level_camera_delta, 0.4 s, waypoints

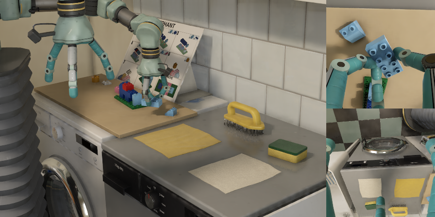R -203 346 1177, 0 100 0, -4 0 100, 142, tips 0 -82 147, 71 41 147, -71 41 147. L -54 590 1752, 0 100 -1, -38 -1 -92, 21, tips 0 30 146, 6 -11 141, -6 -12 141. Base. Camera 664, -1 34 94, 100 3 0

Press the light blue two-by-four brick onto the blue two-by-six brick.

R500500500500500500500 L482488527498433500485t500474489i488515490m513515489 B500500500
